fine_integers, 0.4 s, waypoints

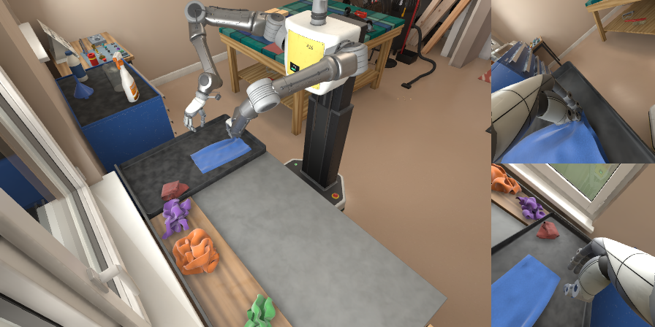R 605 -228 184, 0 0 -100, 100 0 0, 30, tips 15 28 134, 25 74 135, 7 74 135, -11 74 132. L 405 -204 35, 0 -1 -100, 7 100 -1, 0, tips 17 -43 136, 27 -54 136, 8 -59 137, -11 -51 132. Base. Camera 1026 860 1061, -37 -59 -72, -81 59 -7
60476,-22767,18366,22172,22247,-48,3027,1482,2763,13381,2489,7400,13526,673,7421,13489,-1102,7394,13156,40470,-20433,3482,-1083,-31392,119,0,1719,-4334,13592,2748,-5448,13580,768,-5907,13674,-1128,-5118,13186,0,0,0

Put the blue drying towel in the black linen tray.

60471,-22756,18356,22169,22249,-47,3087,1435,2680,13445,2492,7404,13524,668,7466,13498,-1100,7399,13153,40491,-20653,4924,-1078,-31459,-42,43,1999,-6978,12518,2213,-4128,13042,628,-4920,13214,-1128,-5089,13176,0,4,1
